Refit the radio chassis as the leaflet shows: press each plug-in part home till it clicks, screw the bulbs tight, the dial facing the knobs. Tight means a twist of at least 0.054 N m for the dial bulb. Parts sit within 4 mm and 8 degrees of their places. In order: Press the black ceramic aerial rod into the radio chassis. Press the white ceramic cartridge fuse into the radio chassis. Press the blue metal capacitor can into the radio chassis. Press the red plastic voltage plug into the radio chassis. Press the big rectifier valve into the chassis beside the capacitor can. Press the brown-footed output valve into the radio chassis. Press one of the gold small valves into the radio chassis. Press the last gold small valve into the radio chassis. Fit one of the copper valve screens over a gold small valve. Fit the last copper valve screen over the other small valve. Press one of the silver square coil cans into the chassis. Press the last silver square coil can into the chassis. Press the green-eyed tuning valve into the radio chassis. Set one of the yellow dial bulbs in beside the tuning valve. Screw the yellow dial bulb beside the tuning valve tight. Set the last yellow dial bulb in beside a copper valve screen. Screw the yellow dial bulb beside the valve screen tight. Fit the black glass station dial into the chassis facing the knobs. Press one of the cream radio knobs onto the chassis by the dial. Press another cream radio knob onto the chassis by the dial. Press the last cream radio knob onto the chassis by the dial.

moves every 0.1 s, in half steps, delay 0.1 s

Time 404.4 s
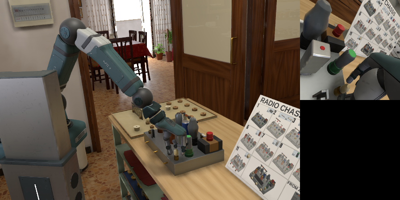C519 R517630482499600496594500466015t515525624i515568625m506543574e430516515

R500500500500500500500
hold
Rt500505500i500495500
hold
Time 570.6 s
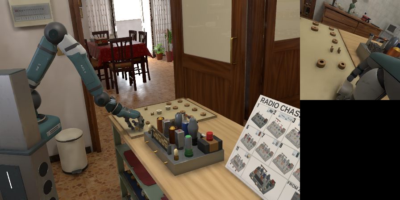C519 R474644577521594527596485477021t515521624i515572625m506543574e398520562

R497500503502500488500
R499500503501500493500
R500500500
hold
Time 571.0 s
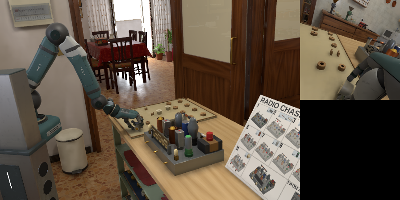C519 R474644577527592528595480477021t515521624i515572625m506543574e399521562

hold
Rt500505500i500496500
hold
Ri500496500
Rt500504500i500496500
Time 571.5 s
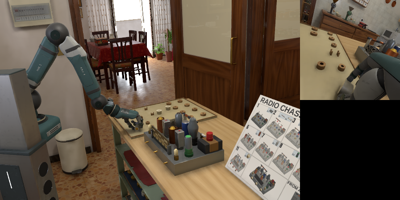C519 R474644577526592528595480477015t516526624i515569625m506543574e399521562

Ri500496500
Rt499500500i500499500
Rt500504499i501496499m500500499
Rt500507498i501493498m500500497
hold
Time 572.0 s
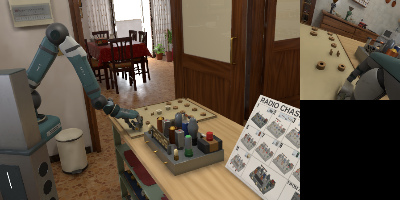C519 R474644577526592528595480477013t515527624i516567625m506543573e399521562

Rt501508498i501492498m500500497
Rm500500497
Rt501509498m500500497
Rm500500497
R500498500t501510498i501491498m500500497
R500488500503502501500t501511498i501490498m500500497
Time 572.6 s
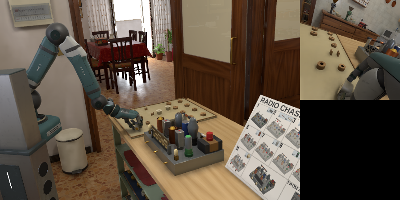C519 R474644577526592528595480477013t515527624i516567625m507543567e399521562

R499476498504504505500m500500497
R500466494508508508500t501511497i501489497m500501498
R500462489509512511500m500501498
R499470477511516515500
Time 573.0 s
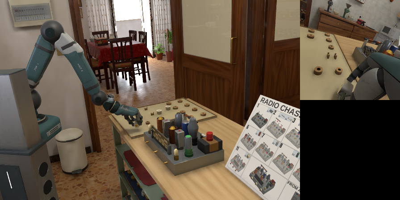C519 R474638576523592531594486470013t515528624i515566625m507544564e392516561

R499480466511520517500
R499490457512524519500
R499498455511524517500
R499500455511524517500
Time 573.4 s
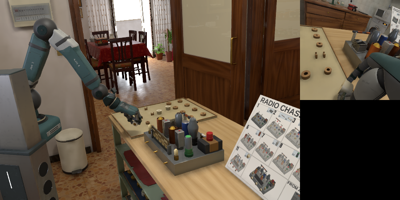C519 R473635568517592536589502454013t515527624i515566625m507544563e388514558

R499500455511524517500
R498500453511524515500
R499498451511524515500
R499498451511524515500
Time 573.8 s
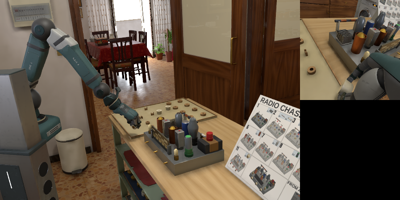C519 R473635559513590541578516440013t515527624i515566625m507544563e388514555

R501498450509526516500
R502500447509526516500
R504502442509526516500
R506504437508524514500
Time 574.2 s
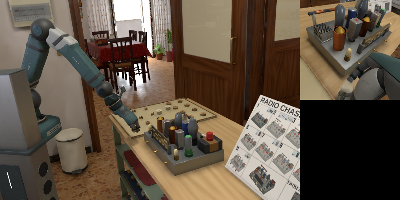C519 R473635548511588546562530428013t515527624i515566625m507544563e389515552

R512504430506524515500
R520504422505522513500
R524506418503518512500
R527506419501514508500
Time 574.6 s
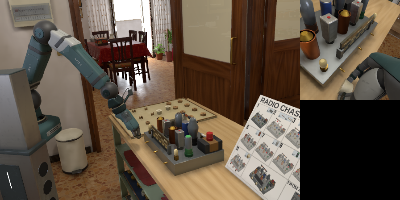C519 R477636533510587548546538420013t515527624i515566625m507544563e394518546

R528506423500510506500
R530506422500508504500
R532508421500506504500
R530508422500506506500
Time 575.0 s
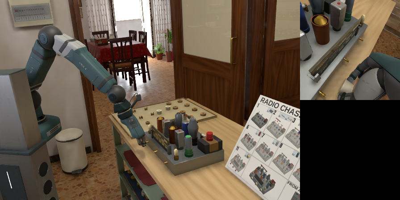C519 R484637517509587548539541417013t515528624i515566625m507544563e401524539

R528506423500506506500
R528506423500506504500
R530508422500504504500
R532510426500504504500
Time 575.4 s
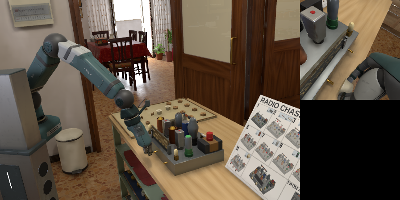C519 R490639501507588548534543416013t515528624i515566625m507544563e407532531

R533512430
R531514439497502499500
R529512449
R523510462
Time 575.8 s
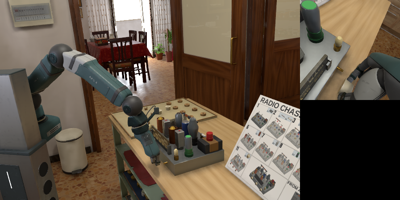C519 R497642487507588547532543415013t515528624i515566625m507544563e413542524

R518506475
R510502487
R502500495499500498500
hold
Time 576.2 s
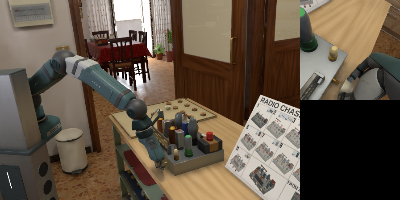C519 R500643484507588546532542415013t515528624i515566625m507544563e415545522

hold
hold
R501500502499500498500
R503500501498500496500
R503502501498498496500
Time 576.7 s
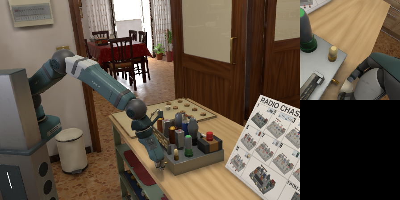C519 R500643484508589546533541415013t515528624i515566625m507544563e414544522

R503502501498498496500
R505500502
hold
R503500503
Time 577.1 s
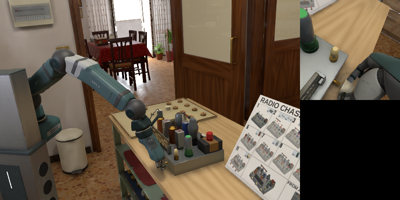C519 R501643484509589545534539415013t515528624i515566625m507544563e414544523

R503500503
R505500502
hold
R503500501
